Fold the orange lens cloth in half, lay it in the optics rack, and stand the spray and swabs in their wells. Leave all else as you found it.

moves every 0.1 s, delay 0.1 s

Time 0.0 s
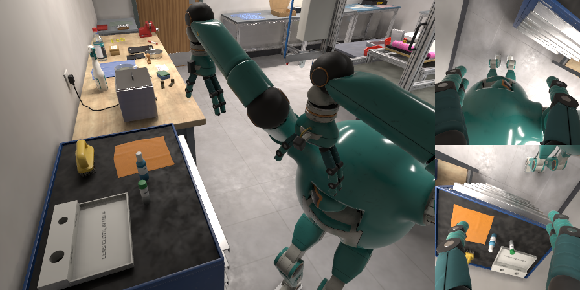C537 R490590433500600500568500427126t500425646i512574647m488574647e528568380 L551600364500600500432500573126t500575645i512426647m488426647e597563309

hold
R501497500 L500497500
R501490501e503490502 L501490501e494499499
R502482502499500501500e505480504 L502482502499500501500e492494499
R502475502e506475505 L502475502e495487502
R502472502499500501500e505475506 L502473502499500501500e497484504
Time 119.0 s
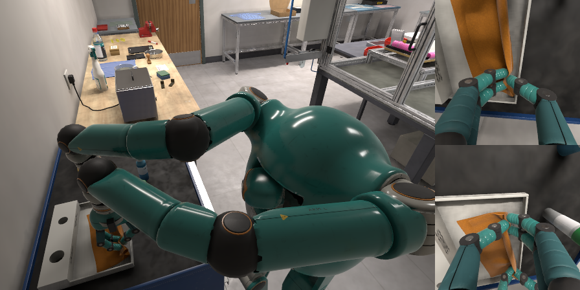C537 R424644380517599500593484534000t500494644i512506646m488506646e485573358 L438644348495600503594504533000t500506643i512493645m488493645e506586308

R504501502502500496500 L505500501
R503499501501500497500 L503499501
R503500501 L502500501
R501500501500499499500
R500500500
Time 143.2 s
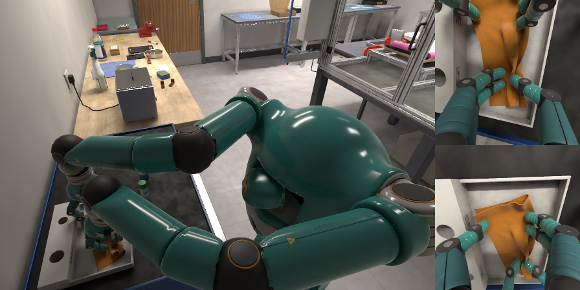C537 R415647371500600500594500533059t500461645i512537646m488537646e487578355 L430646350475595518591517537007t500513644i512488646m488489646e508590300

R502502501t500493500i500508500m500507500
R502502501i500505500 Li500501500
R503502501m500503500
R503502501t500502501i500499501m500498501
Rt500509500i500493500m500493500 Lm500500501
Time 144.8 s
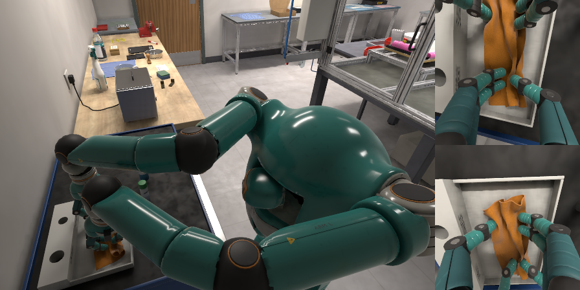C537 R417647371501600500594499533036t500472645i512525646m488525646e488577355 L430646350475595518591517537006t500513644i512489647m488489647e508590300

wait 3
R499501500 L499502499
R499500500t500499500m500501501 L499500499i500499500
R499498500t500493500i500507501m500508501 L499499500t500505501i500495500m500496500
R500497501t500496500i500505500m500505500 L500497500i500494500m500495500
R500495501t500489500i500512500m500512500 L501494500499500500500t500509501i500491500m500490500
R500493501t500492500 L501492499498500499500t500505501i500495500m500495500
R500490501 L500491498497500497500t500508500i500491500m500491500
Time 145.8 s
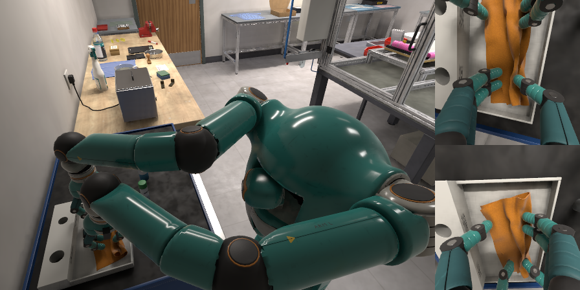C537 R417645372501600500594499533053t500464645i512534646m488534647e489577355 L430644349475595517591517537020t500520645i512482647m488482647e508589300

R499489502 L500491498496500496500t500503500i500496500m500496500
R498489504 L500489498496501496500t500508500i500492500m500492500
R499489505i500501500 L501489497496501496500t500503500i500496500m500496500
R499490504 L501490497496500496500t500506500i500493500m500493500
R499491503e499493503 L501492497497500497500t500504500
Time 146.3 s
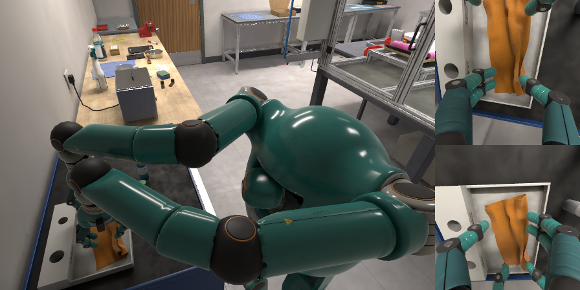C537 R416639373501600500594499533061t500460645i512538646m488539647e488574355 L430638348482598511593513535037t500528646i512474647m488474647e507584305

Re499495502 L500496498
hold
R500502500 L500501500
hold
hold
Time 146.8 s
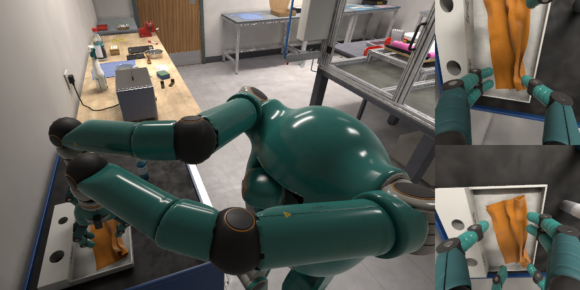C537 R416637374501600500594499533061t500460645i512539646m488539647e488572356 L430636347484598509593512535045t500531646i512469647m488470647e506583308

hold
L500502500
hold
R500501500
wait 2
R500503498501500500500t500502500i500498500m500498500 L502503499501500500500t500498500i500502500m500502500
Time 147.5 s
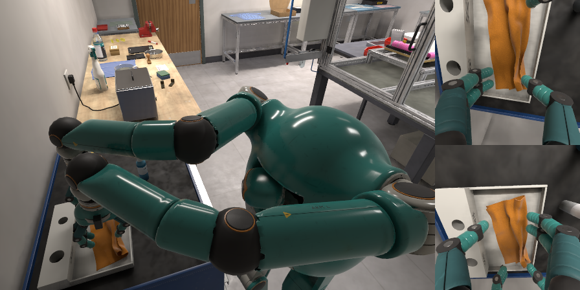C537 R416637374501600500594499533061t500460645i512539646m488539647e488572356 L430637347484598509593512535045t500531646i512469647m488470647e506583308

R500505496t500509499i500493499m500493499 L505506498502501500500t500493499i500505499m500505499
R500506495t500505500i500495500m500495500 L505507498502501499500t500497500i500502500m500502500
R500506495t500504500 L504506498502500499500t500490497i500508498m500508498
R500506496500500499500t500514497i500489498m500489498 L504507499503500499500t500499500i500503500m500503500
R500505497t500504500i500495500m500495500 L504507499503500500500t500495499i500504499m500504499
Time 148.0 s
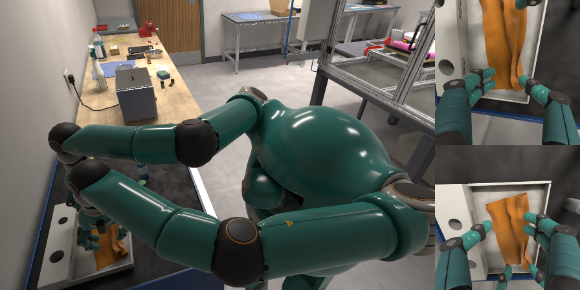C537 R416640372501600501594499533050t500466645i512534646m488534646e488574356 L432639346484598512593511534035t500525645i512474646m488474646e507585304

R500504497t500502501i500496501m500496501 L503506499503500500500t500488497i500509498m500509498
R500504497t500503500i500498500m500497500 L503506499t500498501i500503501m500503501
R500504498t500512497i500491498m500491498 L502506499502501499500t500503501i500499501m500499501
R500504500t500502500i500498500m500498500 L501506500t500499500i500501500m500502500
R500504500t500506499i500494499m500494499 L500506500t500499501i500502501m500502501
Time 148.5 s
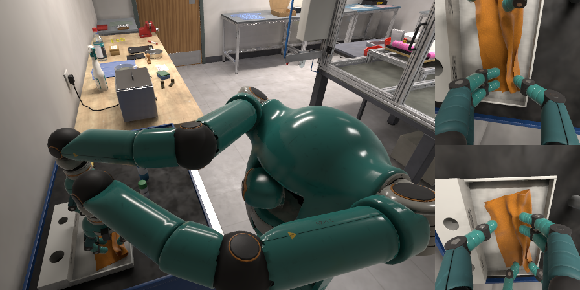C537 R416642371502600501594498533031t500477644i512525645m488525646e488575355 L434643346485598516594508534023t500519644i512480646m488480646e508587300

R500504500t500494502i500503501m500503501 L500505500t500496499i500503499m500503499
R500503499 L500504500t500487496i500511497m500510497
R500503499i500503501 L501503500t500500501i500501500m500501500
R500503500 Lt500493498i500506499m500506499
R500503501 L500501500t500506503i500497502m500497502
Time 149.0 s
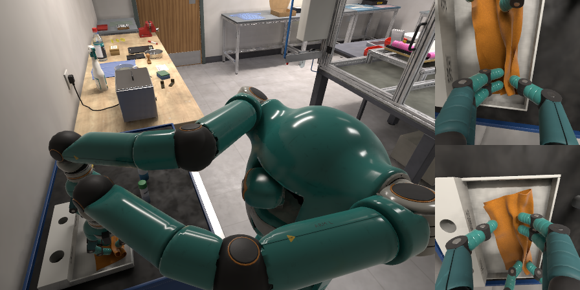C537 R416644370502600501594498533033t500474645i512525646m488525646e488576355 L434645346486598517594508534008t500511643i512486644m488486644e508589300

R500503500 Lt500505502
R500504500 L500502500
R500505500 L500503500
R500505500 L500503500
R500505500 L500503500
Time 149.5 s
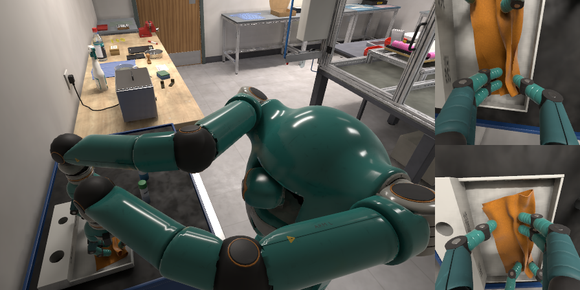C537 R416646371502600501594498533034t500474645i512525646m488525646e488577355 L434646346486598517594508534016t500517645i512484646m488484646e508589300

R500505500 L500504500
hold
R500504500501500499500
Lt500502501
Rt500499501
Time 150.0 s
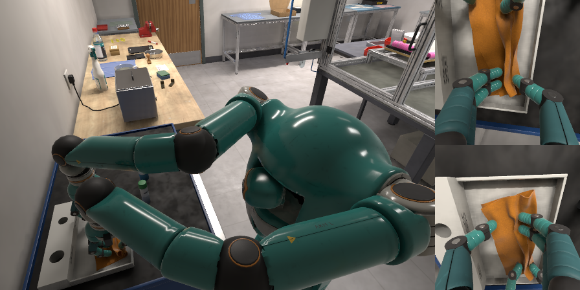C537 R416647370501600501594499533034t500474645i512525646m488525646e488578355 L434646346485597517594508534016t500516645i512484646m488484646e508590300

R501503500500500499500t500498501 L499503500t500504501i500498500m500498500
L498503500t500505501
Rt500498501 L496503499501500500500t500507501i500497500m500496500
L496503498t500507501m500496500
L496504499501500501500t500508501i500497500m500496500
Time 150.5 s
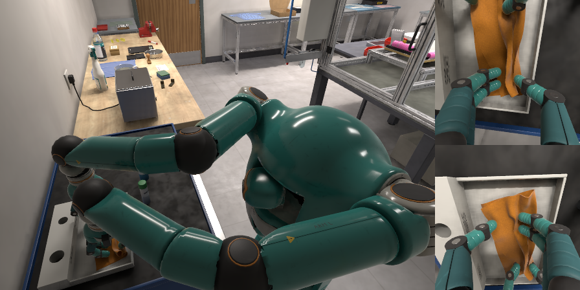C537 R416647371501600501594499533034t500474645i512525646m488525646e488578355 L433646346486597518594507534021t500520645i512481646m488481646e508590300

L495504499t500507501i500497500
Rt500498501 L495504499501500500500t500508501i500496500m500497500
L496504499501500500500
L496504499t500507501i500497500m500497500
L495504498501500500500t500506502
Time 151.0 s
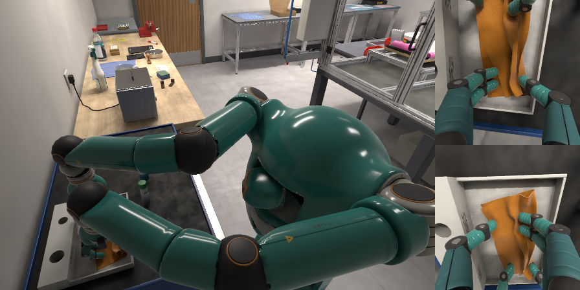C537 R416647371501600501594499533034t500474645i512525646m488525646e488578355 L431646345485597520594507534033t500527645i512477646m488477646e507591301

R500504500 L495504498t500507501i500497500m500497500
Rt500498501 L496504499501500501500t500505501i500497500
L495504499t500505501i500496500m500496500
Rt500497501 L495504499501500501500
L495504499t500504501i500496500m500496500
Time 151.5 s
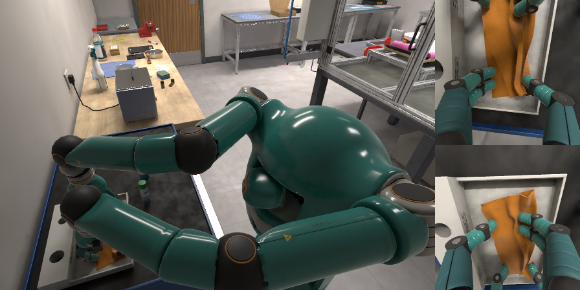C537 R416647371501600501594499533035t500474645i512525646m488525646e488578355 L429646344485596522594506534044t500534646i512472647m488472646e507591303

L495504499t500502500
L495505498501500501500t500502500i500497500m500497500
L495505498
L495504498t500501500i500497500m500497500
L495504498500500501500t500499500
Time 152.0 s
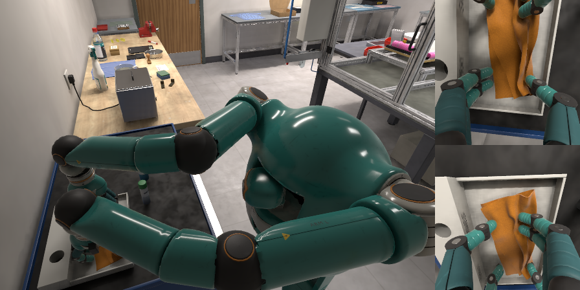C537 R416647371501600501594499533035t500474645i512525646m488525646e488578355 L428646344485596525594505534053t500539646i512468647m488468646e507592304

L495504498501500501500t500501500i500496500m500496500
L496501498t500499500
L497496499t500501500i500496500m500496500
L499492500499500501500i500497500m500497500
L501490501499499502500
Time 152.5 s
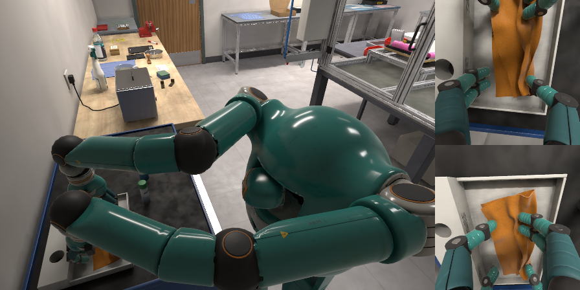C537 R416647371501600501594499533034t500474645i512525646m488525646e488578355 L426645343485595526594506534058t500539646i512464646m488464646e506592305

L501494500t500499500
Lt500499500
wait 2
Rt500496501
L500500500t500501500i500499500m500499500
L500498500501500501500
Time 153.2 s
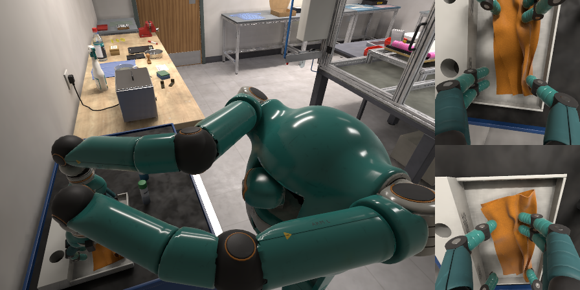C537 R416647371501600501594499533035t500474645i512525646m488525646e488578355 L427643343483595525593507535060t500539646i512463646m488463646e507590303

R500505500500500500500t500494501i500502500m500502500 L500496499502500501500i500498500m500498500
L501495497503500501500
R501505500t500492501i500504500m500504500 L501494496503500502500t500502500i500498500m500498500
R502505500 L502494496503500502500
R502505500t500491501i500504500m500505500 L503493496504500501500t500502500i500498500m500498500
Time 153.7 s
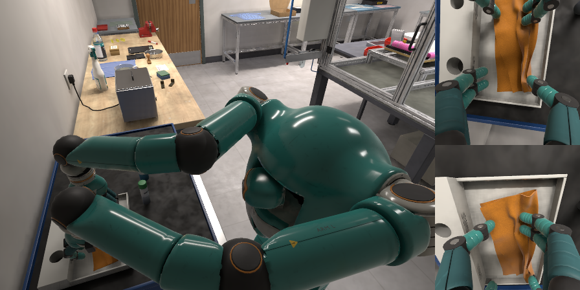C537 R416647371500600501594500533041t500470645i512528646m488528646e488578355 L427640342480594529593509535063t500541646i512461646m488461646e508590299

R502505501t500492501m500505500 L503493496504500502500i500498500
R502505501t500491501i500504501m500507501 L503493495504499502500t500502500i500497500m500497500
R502505501t500492501i500504501m500506501 L504493495505499502500t500502500
R502505501t500491501i500506501m500507501 L504493494505500502500t500504500i500496500m500496500
R502505500t500492500i500506500m500507500 L505494492505500503500t500505500i500496500m500495500
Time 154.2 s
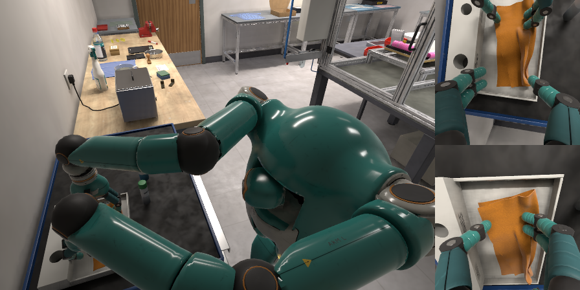C537 R417647371500600501594500533051t500464646i512531647m488533646e489577354 L430635340476590536592509537068t500543646i512458646m488458646e511590291

R502505500t500490500i500509500m500509500 L505494492507500503500
R502505500i500509500 L506494491507499503500t500506500i500494500m500494500
R503504501t500491500i500510500m500510500 L507494489507499503500t500504500i500496500m500496500
R503504501t500496500i500509501 L508493488508499504500t500508500i500492500m500492500
R503504501t500497500i500503501m500504501 L508494488508499504500t500503500i500497500m500497500
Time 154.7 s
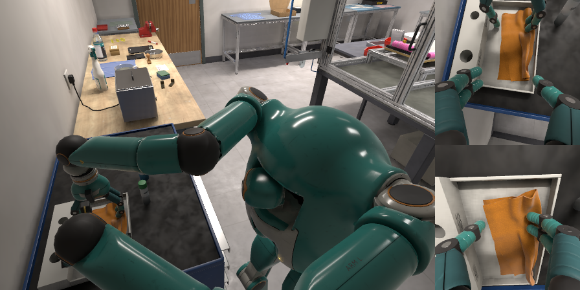C537 R418647371501600501594499533070t500453646i512540646m488541646e490578354 L433632335470584546591510540083t500551646i512451647m488451646e518592280

Rt500501500i500500501m500500501 L508495488507500503500t500508500i500491500m500491500
R502504501t500503499i500502500m500500501 L508496487507500503500t500502500i500497500m500498500
R502504501t500503500i500503500 L508496486507499503500t500509500i500490500m500491500
R503504501t500501500i500506500m500504500 L508496485507499503500t500502500i500498500m500498500
Rt500499500i500506500m500505500 L508497486507500503500t500509500i500491500m500491500
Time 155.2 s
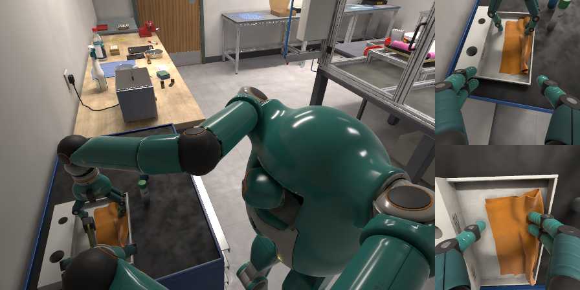C537 R419647372501600501594498533070t500455645i512542646m488541646e490577354 L437628328464574556590511542102t500560646i512441647m488441647e526598269

R502503500t500497500i500507500m500507500 L508497486506500503500t500502500i500498500m500498500
R501500499t500496500i500506500m500507500 L507498486506499503500t500509500i500491500m500491500
R500495498t500495500i500507500m500508500 L507498486506499503500t500502500i500498500m500497500
R500491498t500497500m500508500 L508499487505500502500t500508500i500492500m500492500
R500489498i500501500m500505500 L507498488504500502500t500503500i500498500m500498500
